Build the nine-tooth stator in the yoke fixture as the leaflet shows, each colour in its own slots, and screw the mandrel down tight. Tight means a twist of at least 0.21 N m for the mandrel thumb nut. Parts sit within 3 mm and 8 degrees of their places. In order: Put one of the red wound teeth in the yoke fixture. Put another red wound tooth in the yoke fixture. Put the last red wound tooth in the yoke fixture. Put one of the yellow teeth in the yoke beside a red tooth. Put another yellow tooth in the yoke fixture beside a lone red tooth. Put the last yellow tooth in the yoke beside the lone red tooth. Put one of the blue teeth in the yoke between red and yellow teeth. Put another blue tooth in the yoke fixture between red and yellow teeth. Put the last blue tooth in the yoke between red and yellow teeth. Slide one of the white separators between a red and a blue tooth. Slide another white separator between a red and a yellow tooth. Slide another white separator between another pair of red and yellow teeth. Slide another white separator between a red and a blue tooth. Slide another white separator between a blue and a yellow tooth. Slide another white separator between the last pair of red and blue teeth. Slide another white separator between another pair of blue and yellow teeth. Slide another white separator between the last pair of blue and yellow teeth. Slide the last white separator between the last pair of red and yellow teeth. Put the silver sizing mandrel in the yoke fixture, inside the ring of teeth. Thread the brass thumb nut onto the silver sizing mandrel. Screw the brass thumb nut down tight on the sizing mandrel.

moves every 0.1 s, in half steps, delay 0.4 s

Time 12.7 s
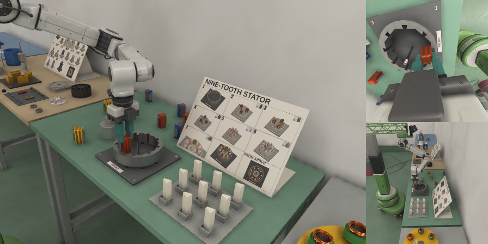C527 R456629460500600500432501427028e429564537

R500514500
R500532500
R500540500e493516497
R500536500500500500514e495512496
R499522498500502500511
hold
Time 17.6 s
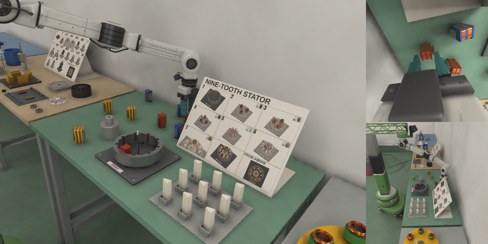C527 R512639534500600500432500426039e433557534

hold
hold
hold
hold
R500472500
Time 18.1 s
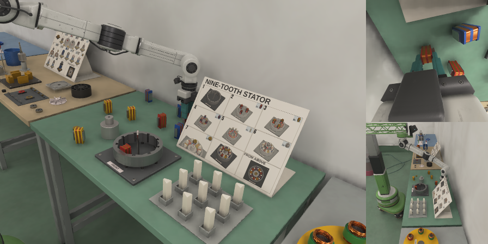C527 R512641535500600500432500427028e433557533

R500444500
R501418502
R497410495500496500500
R485418469500474500500
R471440443500448500500e485478540
R462468420500430500500e487494527
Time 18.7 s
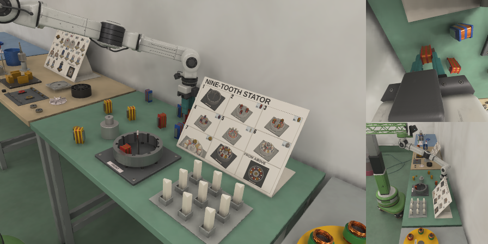C527 R512631535500600500432500426028e432554539

R455488410499422503500e490504514
R451498403498416501500e493520504
R450498399498412501500e494530494
R449498397498410501500e499528487
R451498396498410501500e504522481
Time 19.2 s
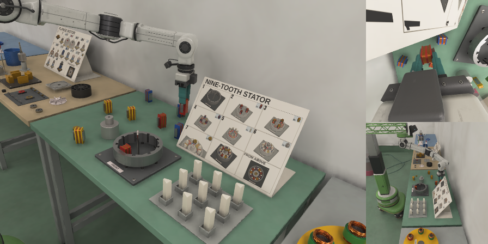C527 R505618519500600501473501404028e428550548

R449498397500408500500e507522474
R447498394500406500500e508526467
R447500394500406500500e509530459
R449504397498408501500e510530456
R454510408498416501500e509530454
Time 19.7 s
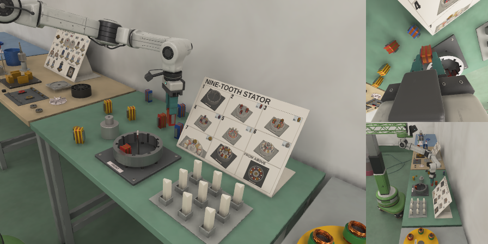C527 R492618493500600500551500414028e428557545

R469520437500442500500e504528465
R483526466500470500500e499522479
R493520488500488500500
hold
R500498500
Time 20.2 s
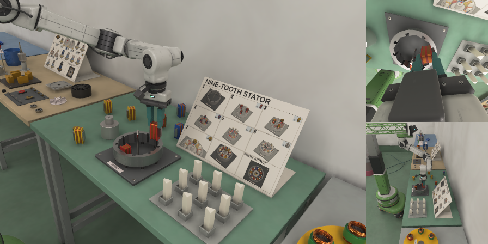C527 R480621468500600500596500472028e430564534

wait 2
R500500500
R503502501
R503506501
R503512501
R500514500
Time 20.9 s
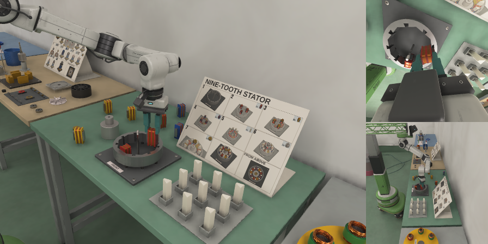C527 R479624467500600500597500477028e430566533

R500512500
R500512500
R500514500
R500510500
R500504500
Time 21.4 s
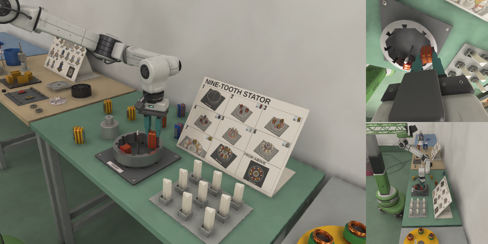C527 R480627467500600500597500477028e429567532

hold
hold
R500500500
R500514500
R500530500
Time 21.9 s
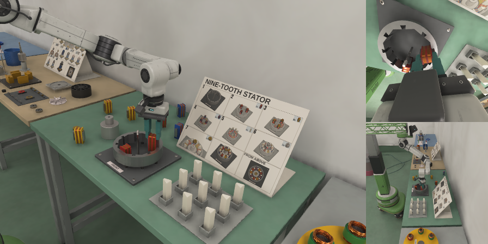C527 R480629467500600500597500477028e429569532

R500538500
R500536500500500500514e495510496
R499524498500500500511
hold
hold
hold
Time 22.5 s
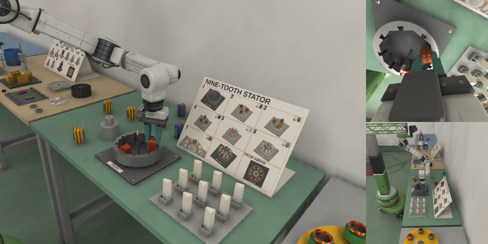C527 R480637467500600500597500477028e428572531

hold
R500494500
R500472500
R500444500
R500420504500498500500
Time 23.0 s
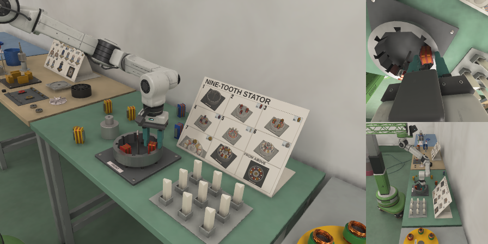C527 R480638467500600500597500477039e428572530

R502412518500492500500e510460524
R503436557500478500500e492472548
R505466598500464500500e472492568
R508490625500454500500e456504577
R509496631500450500500e453506575
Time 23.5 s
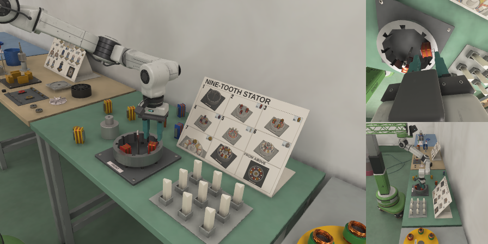C527 R480625467500600500597500478039e429566534

R508500632501450502500e451506569
R508500632501450502500e451504561
R509500631500450500500e453500556
R508506630500452500500
R507526612500458500500
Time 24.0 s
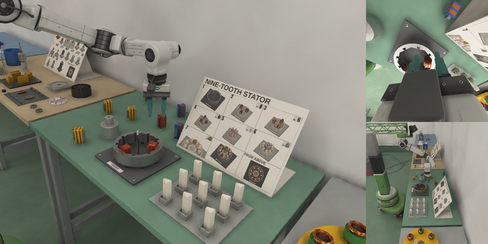C527 R482618495500600500599500514039e419566552

R506546588500468500500
R503556553502482499500
R499552522502492499500
R499530503
R502510499
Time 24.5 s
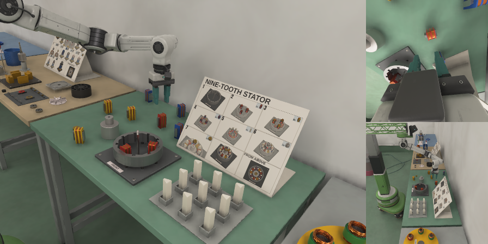C527 R484622528500600499584501554039e408568563

hold
hold
R499520498e501502497
R498542501e498510494
R497548499
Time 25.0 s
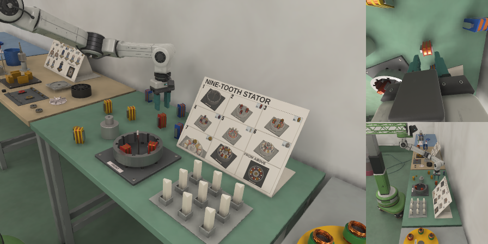C527 R484631533500600500581500558039e406572562

R499538498500498500461
R499522498
R500506500500500500500
R501498502
hold
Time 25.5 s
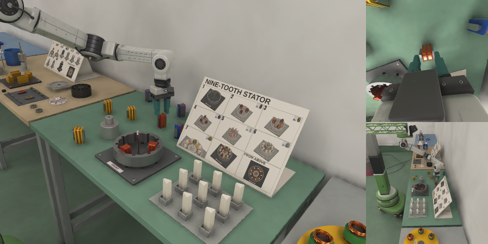C527 R484639533500600500581500559039e406574560

hold
R500500500
hold
hold
hold
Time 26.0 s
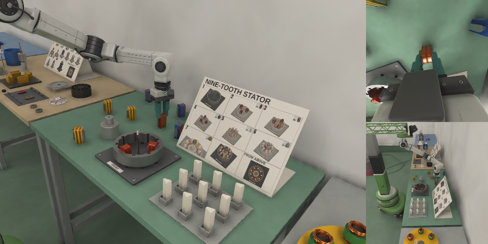C527 R484640533500600500581500559028e406575560

R500474500
R498446497500502500500
R494420487500514500500
R486412471500532500500e510462520
R478420450500556500500e511462517
R468442430500578500500e513472506
R464466416500590500500e515480498
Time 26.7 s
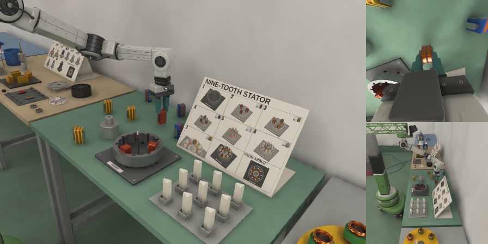C527 R483631532500600500583500555028e406572562

R462482413500594500500e518486491
R459494412499598503500e520490487
R459498412501598502500e524490482
R461498411500598500500e527490478
R462498413498596501500e529488475
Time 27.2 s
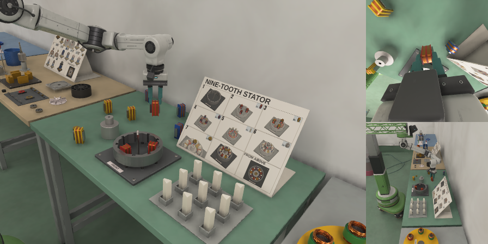C527 R475618513501600500599499490028e409565563

R463502419498590501500e529488475
R467508429500580500500e528492473
R477520448500556500500e518502477
R486528471500532500500
R494520490500514500500
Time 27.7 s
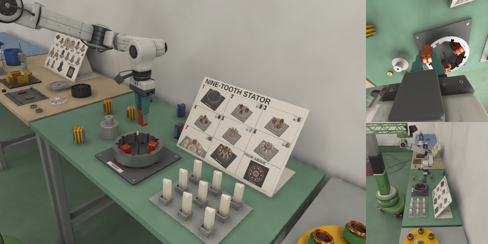C527 R465618491500600500555500417028e417562558

R498506497
hold
hold
hold
R500500500
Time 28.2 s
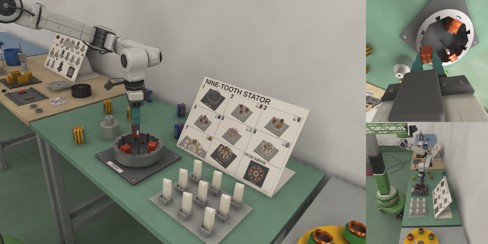C527 R462623483500600500529500404028e419563554

R501504502
R499510503
R499514503
R498514501
R500512500
R500512500
R500514500
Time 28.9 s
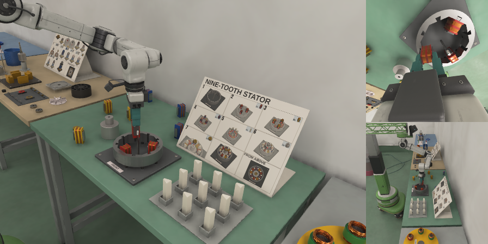C527 R462625484500600500529500404028e418564554

hold
hold
hold
hold
hold
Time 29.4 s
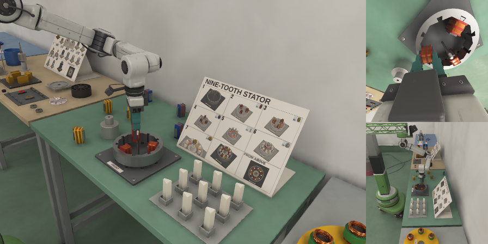C527 R462629484500600500529500404028e418566553

R500516500
R500534500
R500540500
R500536500500500500515e497512495
R500522500500500500511
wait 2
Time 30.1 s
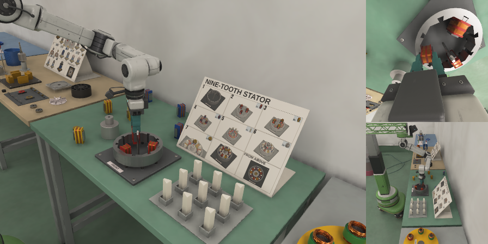C527 R462634484500600500529500404028e417569553

hold
hold
R499496498
R500474500
R498450508500506500500
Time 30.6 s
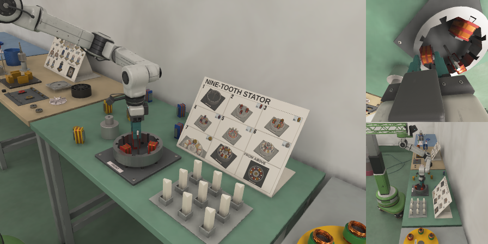C527 R462638484500600500529500404039e417570552

R491440539500526500500
R482450573500548500500e469454564
R478470604500564500500e449454580
R475488618500574500500e432460583
R472498624501580502500e424460581
R472498624501582502500
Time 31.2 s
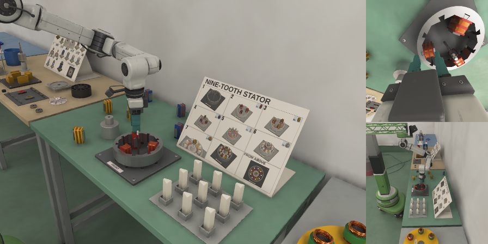C527 R461628489500600500517500401039e414563560

R473498626501580502500
R473500626500580500500
R473504619500576500500
R477510607500570500500e436472533
R484522572501548502500
